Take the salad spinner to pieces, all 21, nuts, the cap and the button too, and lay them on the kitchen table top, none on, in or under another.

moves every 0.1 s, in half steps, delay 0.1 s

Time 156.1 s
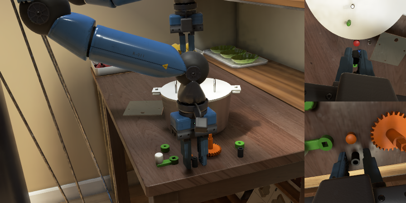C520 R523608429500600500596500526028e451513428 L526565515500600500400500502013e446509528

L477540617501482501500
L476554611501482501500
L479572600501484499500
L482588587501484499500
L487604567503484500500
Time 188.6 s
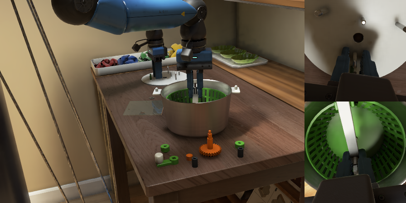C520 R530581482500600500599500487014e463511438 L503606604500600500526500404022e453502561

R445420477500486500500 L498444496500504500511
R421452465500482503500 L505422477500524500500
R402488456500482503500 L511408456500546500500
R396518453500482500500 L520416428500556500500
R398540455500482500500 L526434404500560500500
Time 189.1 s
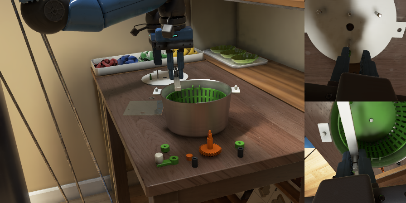C520 R511569474500600500600500501014e443513425 L505586598501600500503500400032e442509549

R409564460499482501500 L532452388499562501500
R426586468500482500500 L535466382499562501500
R447604478501482501500 L536474381499562501500
R464612486501482501500 L536480381499562501500
R480600490500484500500 L536486378500562500500
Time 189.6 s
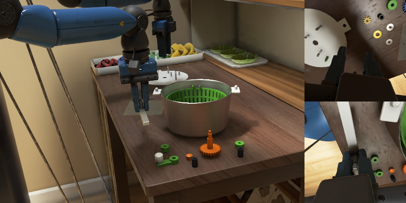C520 R490592465500600500598500519014e432511415 L514574566500600500447500415033e439511538

R491580495500488500500 L534490377499562499500
R497552500500492500500 L536490378497562500500
R500528500 L537492377499562501500
R500510500 L536496375499562501500
L534498377497562500500
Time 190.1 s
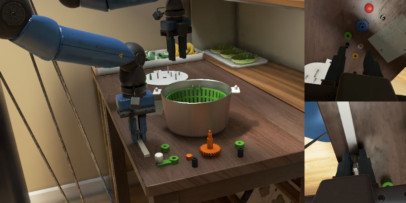C520 R488608464500600500596500527014e435512417 L523572532500600501409500459033e445509531

R499508499 L537500380499562499500
L536500384500560500500
L529500407499546501500
L519500438497530500500
L510500468499516499500
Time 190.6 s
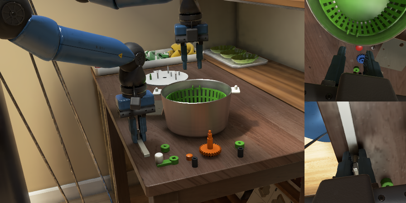C520 R488608464500600500596500527014e435512417 L531572503499600501400499508033e455505522

hold
L501500499
L501500499
hold
hold
hold
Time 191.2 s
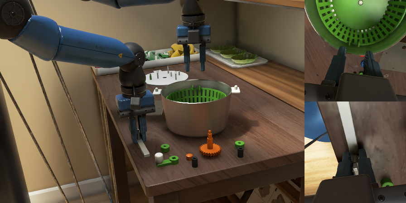C520 R488608464500600500596500527014e435512417 L532571501500600500401500513033e456505522

L503500500
hold
hold
hold
R500500500
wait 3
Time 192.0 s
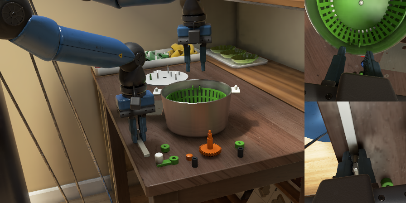C520 R488608464500600500596500527014e435512417 L533572501500600500401500513033e456505522

hold
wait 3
R500500500500500500516 L500518500500502500500
L500538500
L500552500
L503558500
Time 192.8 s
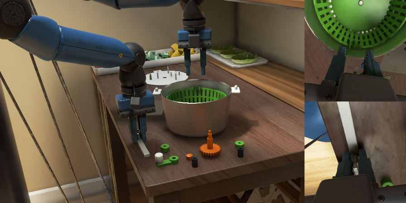C520 R488608464500600500596500527014e435512417 L532577501500600500401500514033e457504521

L500546500
L500524500
L500508500
hold
hold
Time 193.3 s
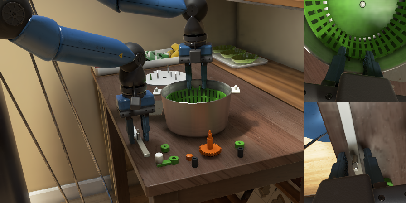C520 R488608464500600500596500527030e435512417 L533586501500600500401500514033e459503521

L500500500500500500467
hold
hold
hold
hold
L500500500
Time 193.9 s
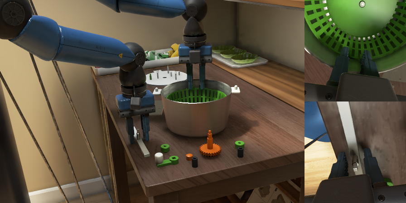C520 R488608464500600500596500527030e435512417 L533586501500600500401500514024e459503521

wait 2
R500494500
R499482499 L500496500
R499460499 L500480500
R500434500500504500500 L500456500
R499402501500520500500 L500420500
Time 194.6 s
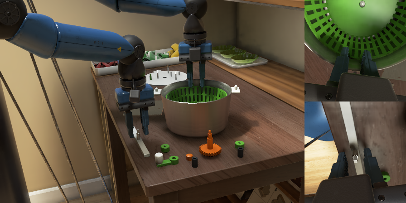C520 R488599464500600500597500526030e432511415 L533581501500600500401500514024e458504521

R496378504500536500500 L499392499
R491372516500544500500 L497394500
R487382526500542500500 L500410500499492501500
R483422533500532500500 L503436503499454501500
R483464536499522501500 L506456508499414501500
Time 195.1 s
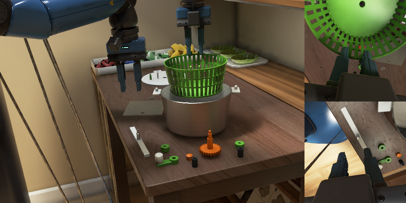C520 R485568469501600500600499491030e430510410 L533556501500600500400500498024e456505522

R490488523500512503500 L509472517499396501500
L515482525500394500500
L517492529500394500500
L518498530499396501500
L520500532499394501500
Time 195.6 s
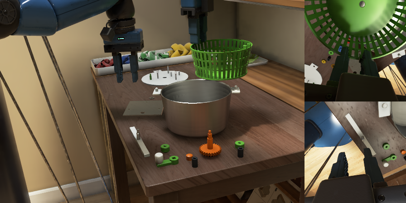C520 R484567472500600500599500486030e432510411 L537552508500600500449500414024e459503524

L518504530499396499500
L517512529499404499500
L515524528500420500500
R500498500 L517550529500454500500
L518578528500486497500
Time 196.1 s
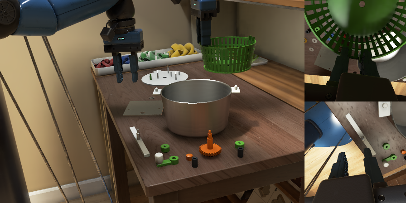C520 R484567472500600500599500486030e432510411 L542559516499600499525500403024e463502526

L515600522500498497500
L509610517
L505598510
L502576504
L500548500
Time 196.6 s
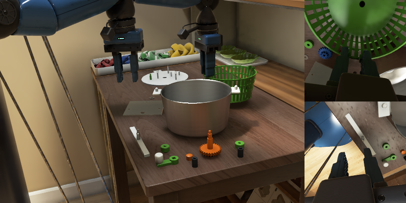C520 R484567472500600500599500486030e432510411 L544586520499600499526499404024e470497527

L500524497
L499508499
hold
L500500500500500500500
hold
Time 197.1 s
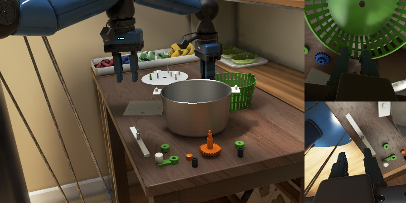C520 R484567472500600500599500486030e432510411 L544589520500600500526500403024e472496527

hold
L500500500500500500515
L500500500500500500509
hold
hold
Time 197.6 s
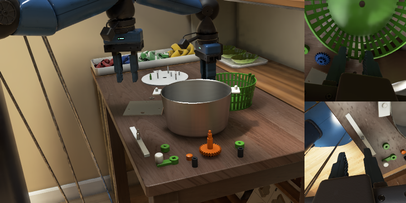C520 R484567472500600500599500486030e432510411 L544589520500600500526500403039e472496527

hold
hold
L500498500
L500488500
L497474500500502500500
L487450505500516500500
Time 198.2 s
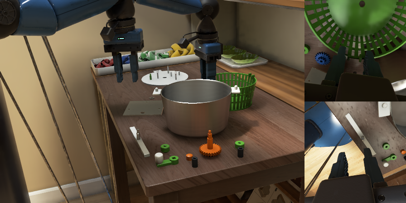C520 R484567472500600500599500486030e432510411 L544587520500600500526500403033e470497527

L475430507500530500500
L455428513500538500500
L427438523500544500500
L404452531500548500500
L390472537500552500500
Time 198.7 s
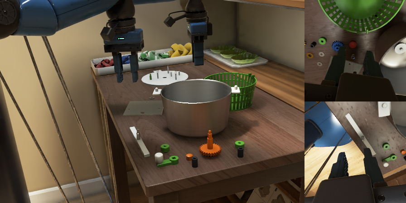C520 R484567472500600500599501486030e432510411 L532570524501600500493500400033e448508530

L388486536501552501500
L412496528501540501500
R500500500 L443500518500524503500
L473502508500512503500
hold
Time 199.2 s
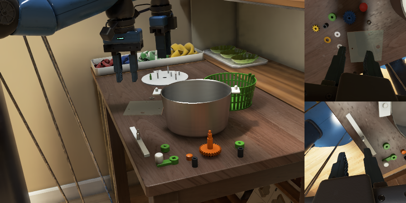C520 R484567472500600500599500486030e432510411 L509566531500600499459500409033e429513532

hold
hold
hold
hold
L497498500
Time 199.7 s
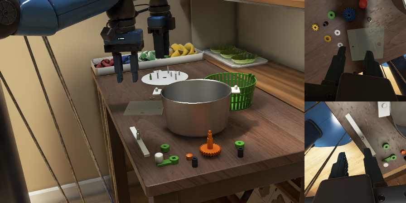C520 R484567472500600500599500486030e432510411 L509567532500600500458500409033e429513532

L497498500
L499500501
hold
hold
hold
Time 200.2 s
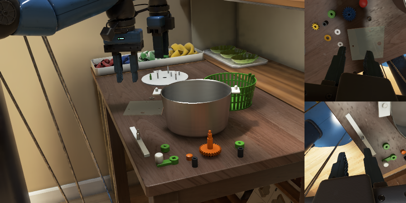C520 R484567472500600500599500486030e432510411 L508567532500600500458500409033e429513532

hold
hold
hold
hold
hold
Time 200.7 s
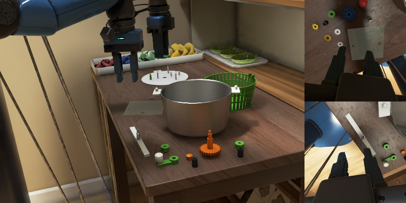C520 R484567472500600500599500486030e432510411 L508567532500600500458500409033e429513532

done
